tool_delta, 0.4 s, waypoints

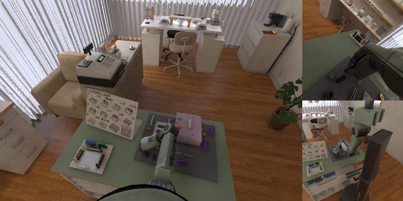R -24 930 421, -6 100 0, -100 -6 -5, 8, tips 20 40 149, 31 67 150, 8 67 150, -13 49 80. Base. Camera 990, 0 72 70, 100 0 0

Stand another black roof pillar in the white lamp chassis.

R500500492500500500492t501517495i498491498m499495496r500500495 B500500500
